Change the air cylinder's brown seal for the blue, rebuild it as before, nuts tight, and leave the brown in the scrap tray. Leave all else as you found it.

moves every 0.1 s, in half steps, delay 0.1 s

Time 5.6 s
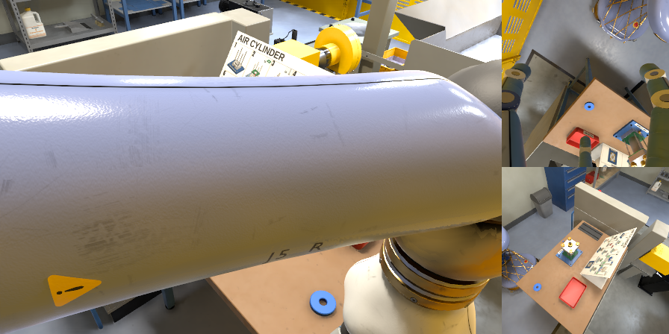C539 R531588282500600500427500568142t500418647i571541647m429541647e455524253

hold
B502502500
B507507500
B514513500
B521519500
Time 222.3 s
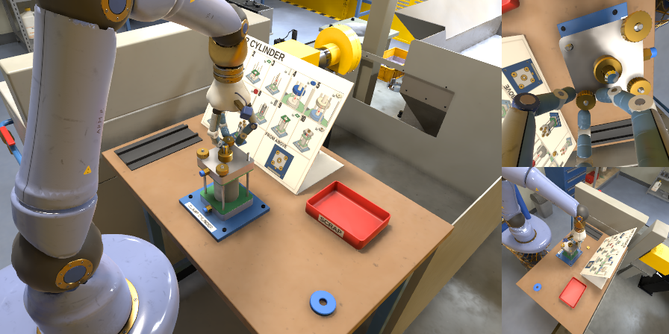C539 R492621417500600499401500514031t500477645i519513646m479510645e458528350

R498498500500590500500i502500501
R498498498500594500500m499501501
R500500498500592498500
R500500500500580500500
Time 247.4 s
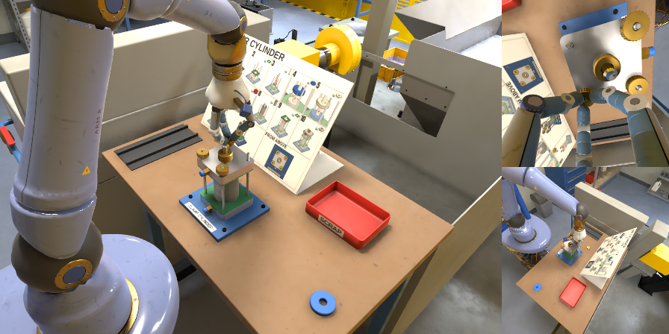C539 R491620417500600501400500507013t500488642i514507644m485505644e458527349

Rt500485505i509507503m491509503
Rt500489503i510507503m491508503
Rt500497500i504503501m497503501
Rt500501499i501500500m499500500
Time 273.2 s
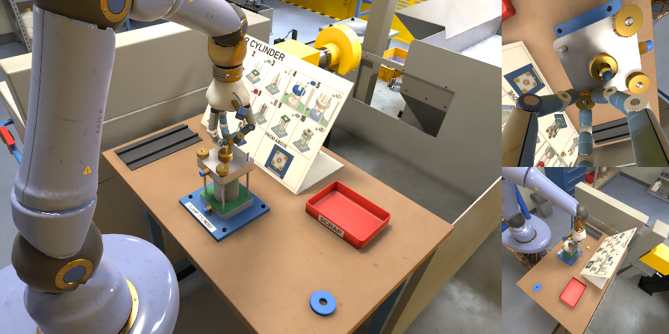C539 R492621417500600500400500508019t500482644i514509645m484509645e458528349

hold
R502496500500500500500i467481471m535479469
hold
Rt500517491i478487485m524486484
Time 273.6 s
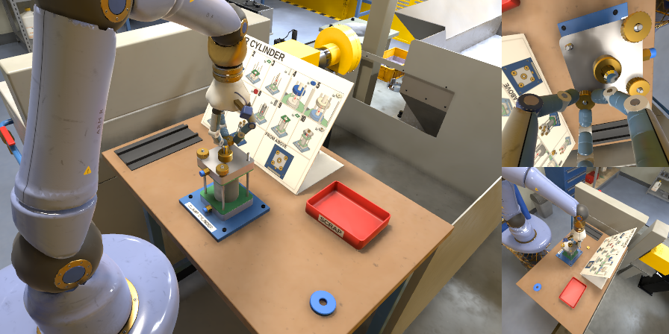C539 R492621417500600500400500507019t500483644i514509645m484509645e458528349

Rt500503499i496497498m505497498
Rt500499500i500501500m499500500
Rt500498500i501500500m499500500
Ri500500499m499500499
Rt500498499i501500499m499500499
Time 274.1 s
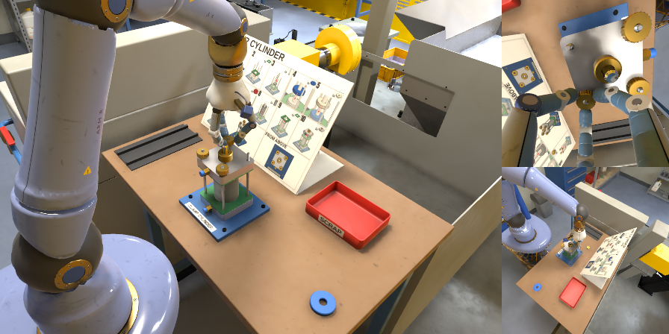C539 R492620417500600500400500507025t500480644i517511645m481511646e458528349

Rt500498500
Rt500499500
R498500500500514500500t500501500
R498500500500550500500
R500500500500580500500
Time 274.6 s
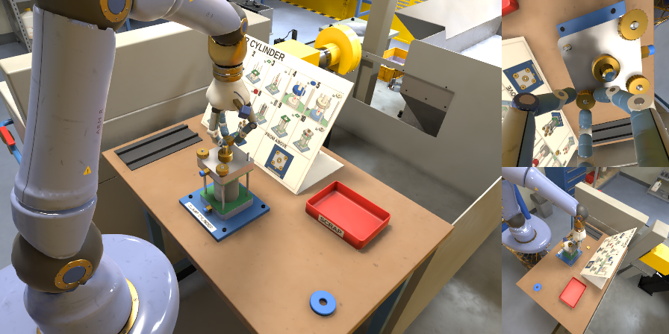C539 R492620417500600500403500524026t500479644i518511645m481511645e458528350

R500500500500592500500
R500502500500594500500
R500502500500592500500
R500500502500576500500
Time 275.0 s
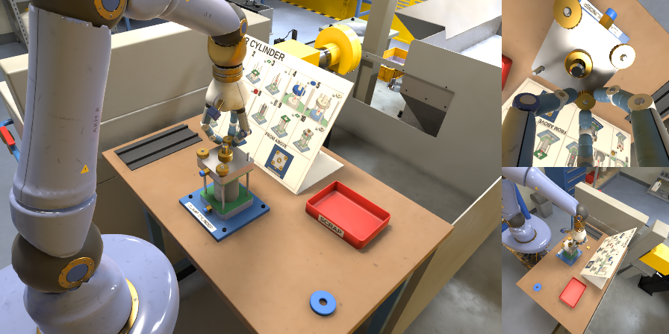C539 R491621417500600500441500581026t500480644i518511645m481511645e456528351

R500498502500540500500i499500500
hold
hold
Rt500495503i502501502m499501502
Ri499499502m502499502
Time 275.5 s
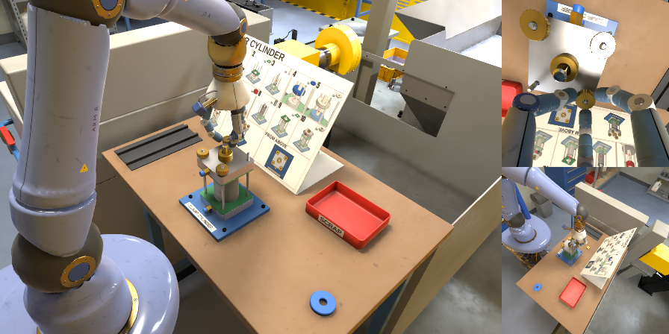C539 R491621417500600500457500590027t500478645i518511645m481511646e456528351

R500500500500498500500
R500500498500468500500t500512495i487492493m514492493
R502500498500432500500t500528486i470482478m531482478
R502498500500412500500t500536477i460476462m539477462
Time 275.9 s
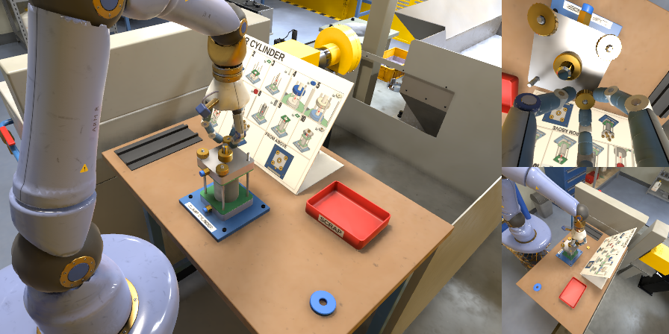C539 R491621417500600500435500576020t500482645i515510645m485508645e457528351

R502496500500406500500t500530481i463477466m537480466
R502496498500406500500t500528482i466477469m534481470
R502496498500412500500t500525485i469477473m533483474
R502496498500442500500t500524486i471477475m531484475
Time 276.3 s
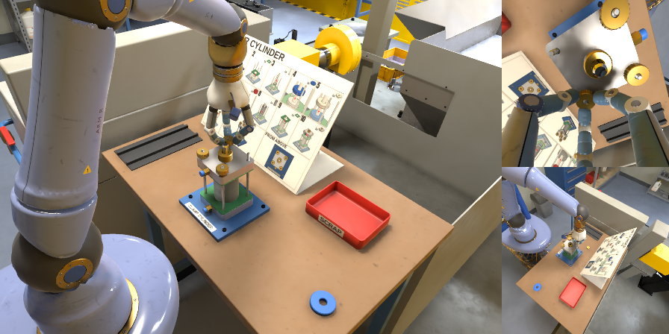C539 R491621418500600500401500517019t500483644i513512645m485507645e459528350

Rt500523486i472477476m531485476
Rt500522487m530485477
Ri473478477
R500500498500500500500
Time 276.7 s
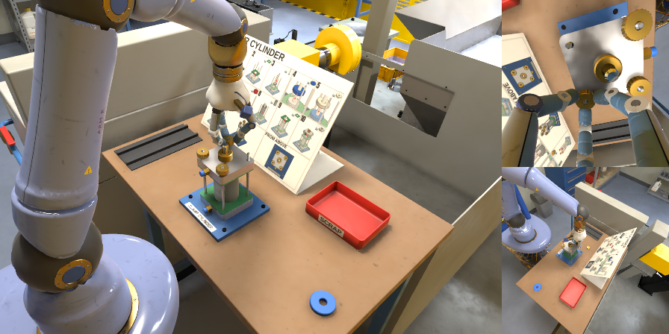C539 R491621418500600500400500507019t500482644i514511645m485508645e459528350

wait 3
R500500500500500500500
hold
Ri473477477m529486478
hold
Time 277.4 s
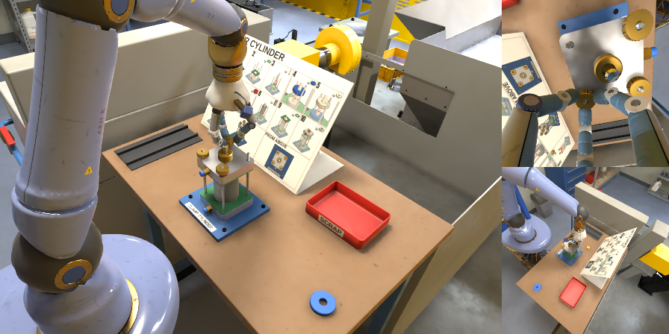C539 R491621418500600500400500506019t500482644i514511645m486508645e459528350

hold
Rt500513494i483487489m517491490
Rt500501499i498499499m502499499
Rt500499500i500501500m499500500
Rt500499500i501501500m499500500
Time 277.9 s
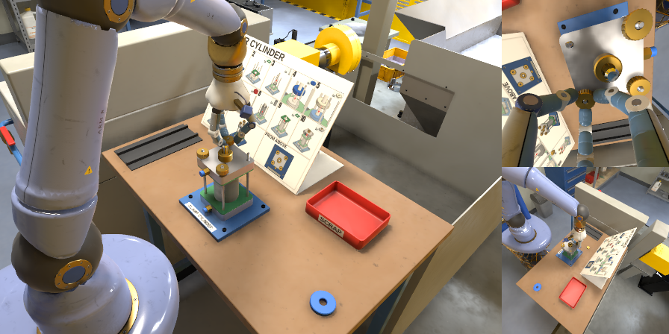C539 R491621418500600500400500506023t500480645i516512646m484509645e459528350

Rt500499500m499500500
Rt500498500i501501500m498501500
Rt500498500i502501500
hold
Ri503500500m497502500
Rt500498501m497502501
R500498498500518500500i503500501m497502501
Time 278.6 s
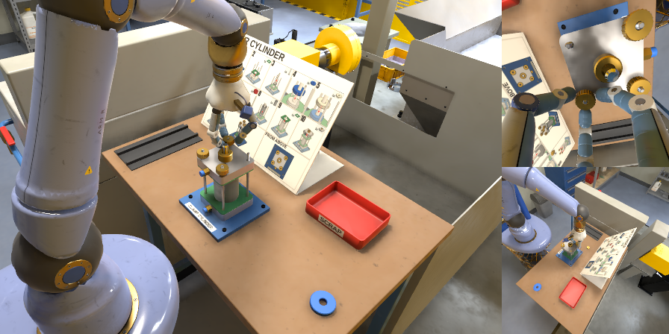C539 R491621418500600500400500506030t500477645i520513646m480511646e459528350

R502496496500554498500t500497502m497502501
R502496496500582498500t500498501i502500501
R500498498500594500500
R500500500500594502500i501500500
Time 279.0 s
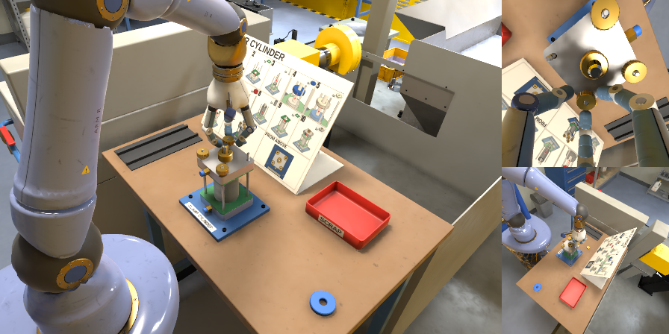C539 R492621417500600500418500558035t500474647i522513647m478513647e457528350

R500500502500590500500
R502500500500572500500
R500498500500536500500
hold
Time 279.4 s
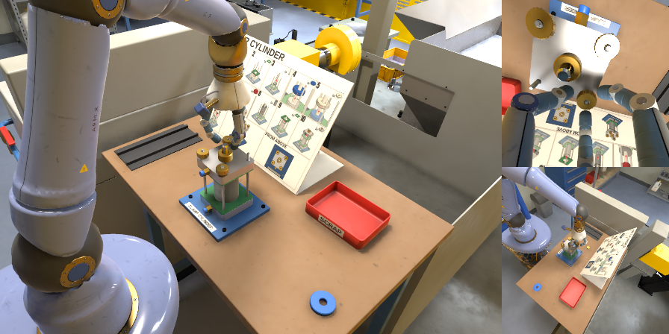C539 R492620417500600500456500590035t500474647i522513647m478513647e456528351

R500500500
hold
Rt500505500i496497500m504497500
hold
Rt500505500i496497500m504497500
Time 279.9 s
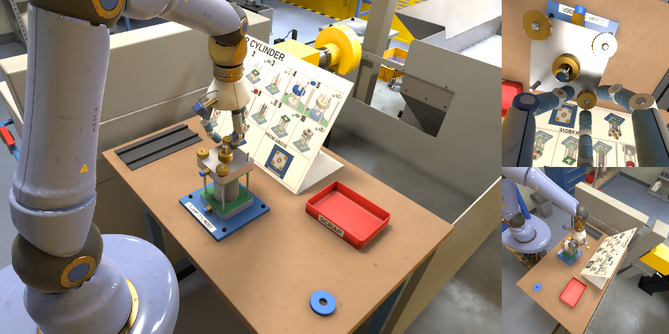C539 R492621417500600500456500590029t500478647i520511647m480511647e456528351

Rt500504499i495497498m505497498
Rt500513494i483490491m517491491
Rt500521488i473485482m526485482
R500498500500484500500t500516492i478488487m521488487
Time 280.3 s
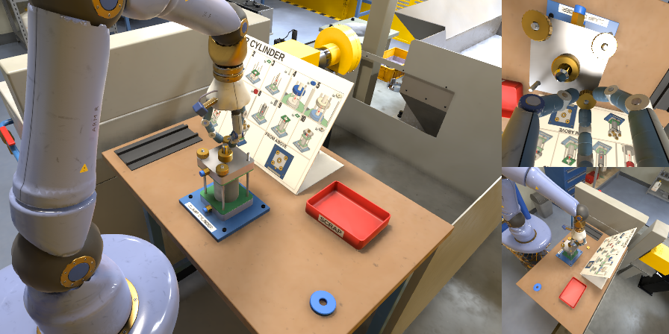C539 R492621417500600500456500590020t500483645i517509646m484508645e456528351

R500498500500446500500t500510496i484492492m515493493
R500496500500418500500t500511495i482491490m517492491
R500498500500408500500t500514493i480489488m520491489
R500498500500406500500t500515492i479488487m522490487
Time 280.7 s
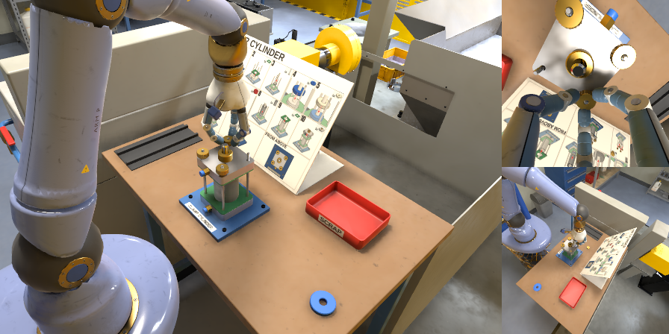C539 R492621417500600500417500555020t500483645i516509646m483508645e457528350

R500498500500408500500t500516492i478487486m523490486
R500498498500428500500t500515492i479488487m523490487
R498498498500464500500t500514493m522491488
hold
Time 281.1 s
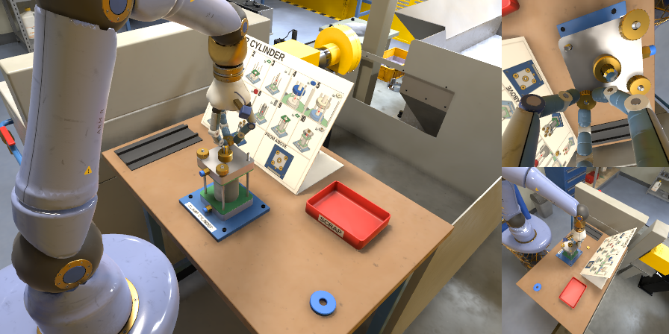C539 R492621417500600500400500507020t500483645i516509646m483508645e459528350

Ri480489488m521491488
hold
Rt500507496i489494494m512495494
Rt500501500i499499500m501499500
R500498498t500499500i501500500m499500500
Rt500499500i501501500m499501500
Rt500499499i502501499m499501499
Rt500498500i502501500m499501500
Rt500497500i503502500m498502500
hold
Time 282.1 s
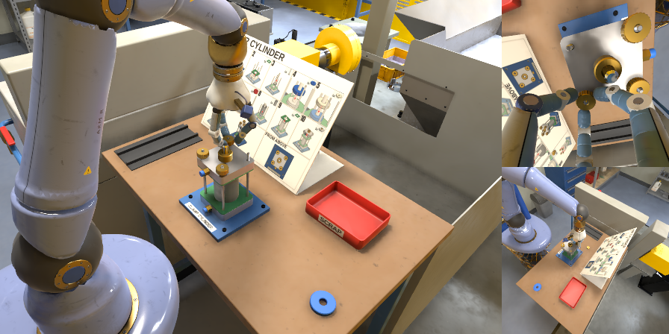C539 R492621417500600500400500507027t500480645i519510646m480510646e458528349

Rt500498500
Rt500497500i501501500m499501500
R500500500500518500500t500497501i501501501m499501501
R500500500500554500500m499502501
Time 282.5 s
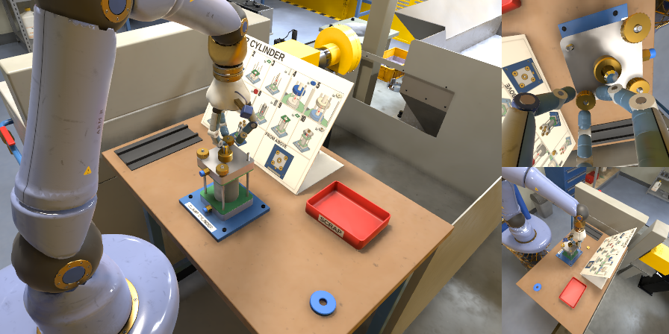C539 R492621417500600500401500513033t500476646i521512646m478511646e458528350

R500500500500580500500
R500498500500592500500t500499500i501500500m500501500
R500498500500594500500
R500498500500592500500
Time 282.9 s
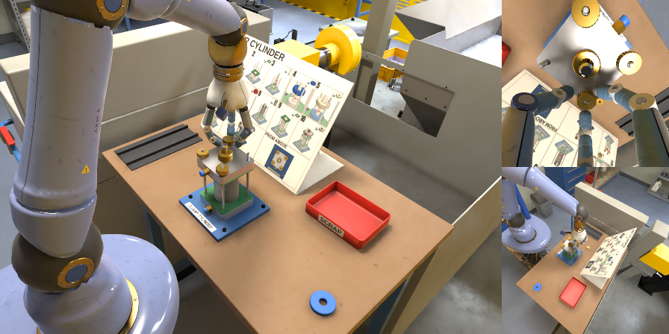C539 R492620417500600500430500571035t500474646i522512647m478513647e457528350

R500498500500572500500
R500500500500536500500
hold
hold
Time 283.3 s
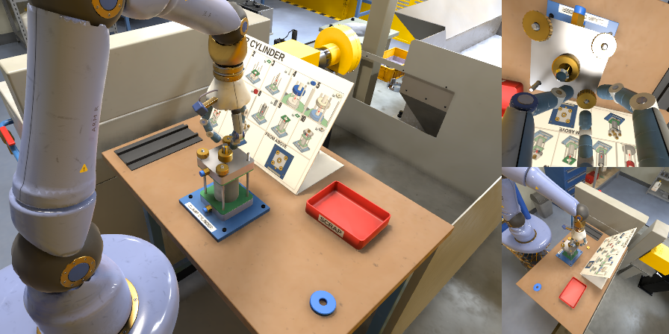C539 R492620417500600500457500590036t500474646i523512647m478513647e456528351

hold
Rt500504500i495498500m504497500
hold
Rt500504500m505497500
Ri499499500m501500500
Rt500508497i489493495m511494495
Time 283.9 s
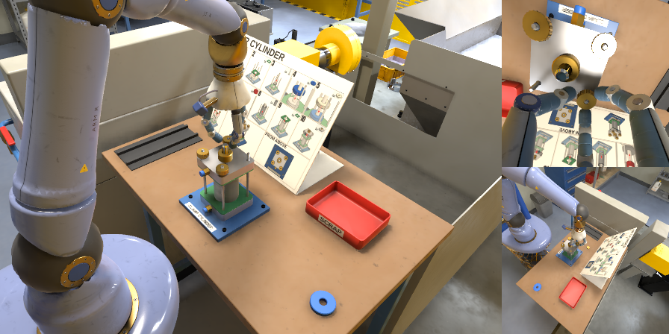C539 R491620417500600500456500590027t500478646i519511647m482510647e456528351

Rt500518491i476486485m524487485
Rt500526485i466481474m533481474
Rt500520489i472484481m527485481
R500498500500482500500
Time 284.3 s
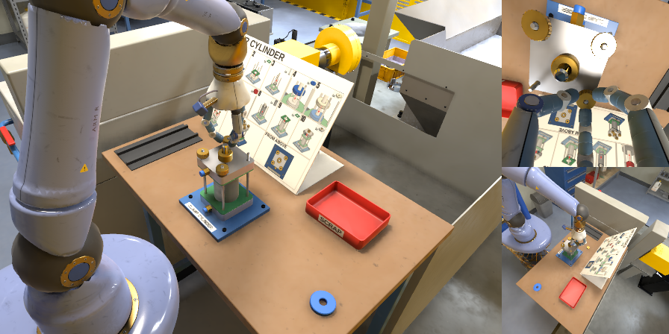C539 R491621417500600500456500590020t500483645i516509646m485509645e456528351

R500498500500446500500i473484481
R500498500500418500500
R500496500502408500500
R500496500502408500500
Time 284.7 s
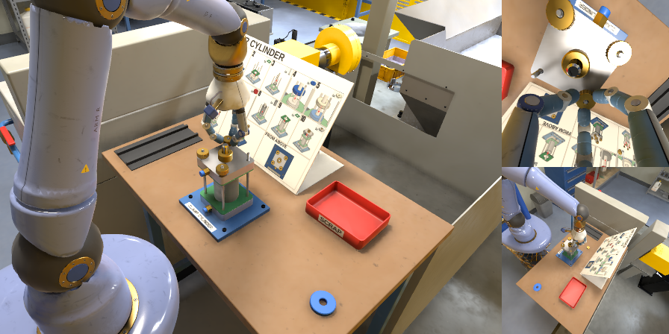C539 R492621417500600499421500562020t500483645i515511646m484507645e457528350

R500496500500408500500t500518490i475481481m528488482
R500496500500428500500
R500498500500464500500
hold
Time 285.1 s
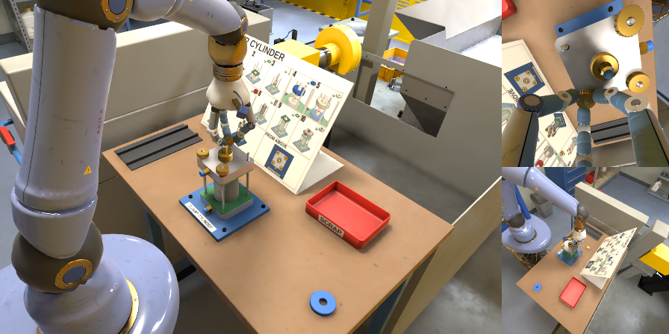C539 R492620418500600500400500508019t500483644i515511646m484507645e459528350

Ri475481481m528490482
Rt500516492i476481482m525491484
R502502500500500500500i477486484m521489485
Rt500514492i476485482m522488484
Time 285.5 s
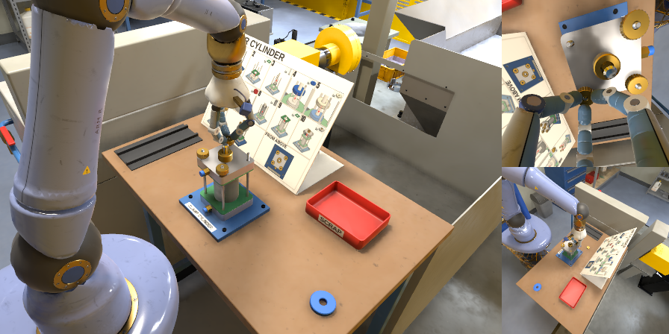C539 R491619418500600500400500506013t500487643i514509645m488506644e458528349

hold
hold
R500500500500500500500
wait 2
R502500500
Rt500514492i476486483
Rt500508496i483489489m515492491
Rt500496501i497497498m501500499
Rt500488503i507504501m490506502
Rt500487504i509505502m488508503
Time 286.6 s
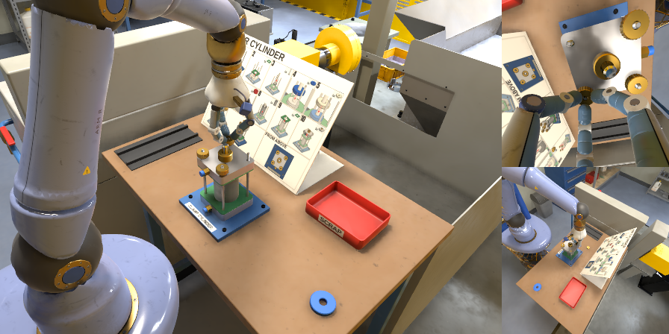C539 R491619418500600500400500506016t500483644i515509645m487507644e458528349

Rt500488503i510505502
Rt500496501i506503501m495503501
Rt500500501i501500500
R500500500500508500500t500502500
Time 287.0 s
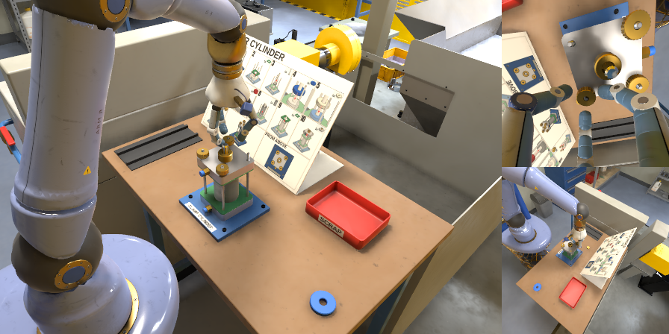C539 R491619418500600500400500506038t500473647i524514646m477513646e458528349

R500504498500540500500t500501500
R503506494500574502500
R502504496500590502500
R500500498500594500500
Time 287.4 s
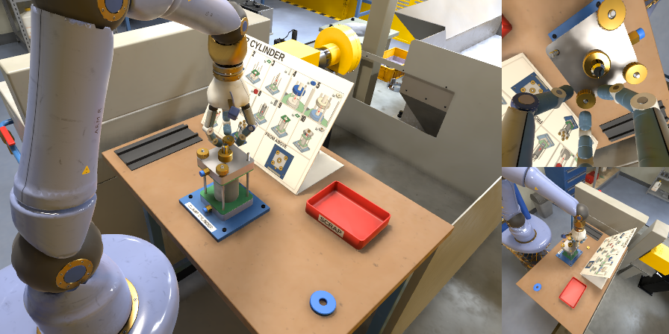C539 R492620417500600500414500551036t500474647i523513646m477513646e457528350

R500498498500594500500
R500498498500584500500
R500500500500550500500
hold
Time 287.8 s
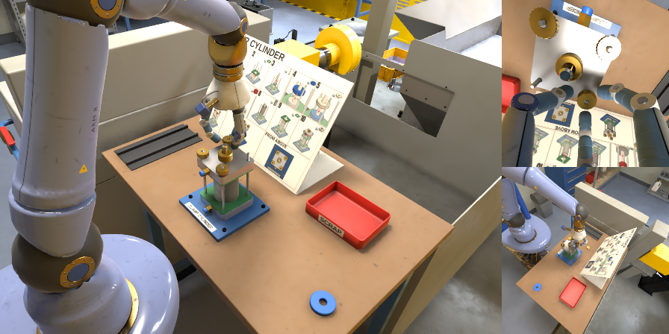C539 R492620417500600500456500590036t500474647i523513646m477513646e456527350

hold
hold
Rt500506500i496498501m504498501
hold
Rt500506500i496498500m504498500
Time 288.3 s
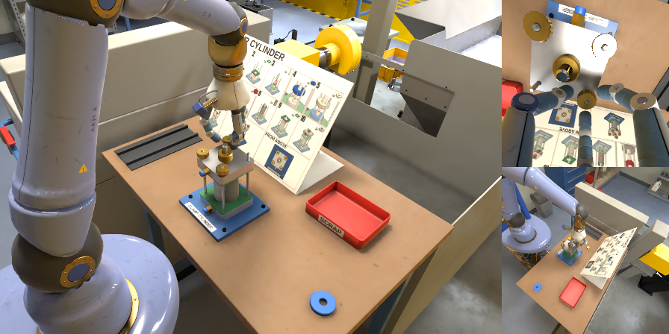C539 R491620417500600500456500590032t500477647i521512647m478512647e456527350

Rt500502499
Rt500508497i490494496m510494496
Rt500501500i498499500m502499500
R500500500500480500500t500504499i494497498m505497498
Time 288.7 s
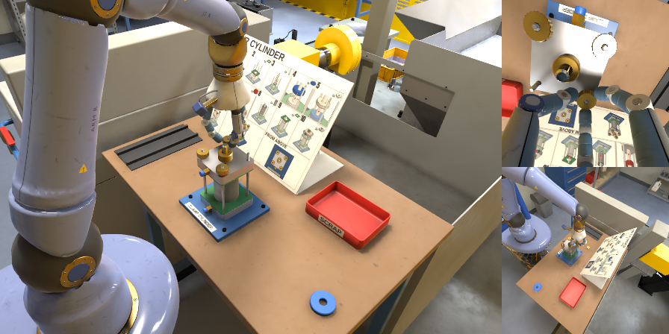C539 R491620417500600500456500590022t500483646i517510646m483510646e456527350

R500500500500444500500t500509496i487493493m512494494
R500500500500416500500t500511495i485491492m515492492
R500500498500406500500t500508496i489493494m513495494
R500500498500408500500i490493495m512496495
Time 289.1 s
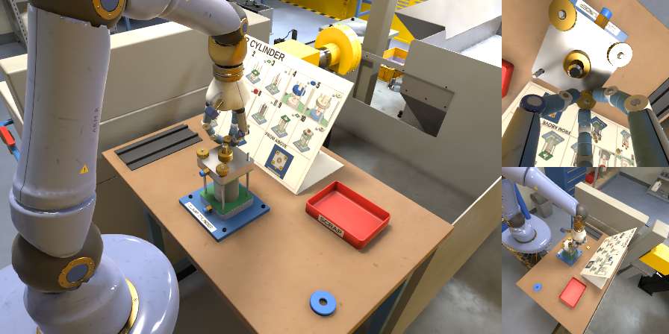C539 R492620417500600500420500560021t500483646i516510646m482508646e457527350

R498500500500410500500t500506497i491494495m511497495
R498500500500432500500i492494495
R498500498500468500500t500507497i491494495m512497495
Rt500509496i489493494m514496494
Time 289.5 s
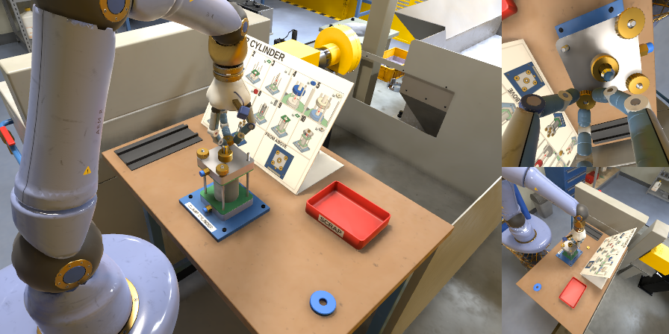C539 R492620417500600500400500508021t500483646i516509646m482508646e458528349

Rt500511495i487492493m516494492
R498500498498500500500m517494492
hold
Rm517495492
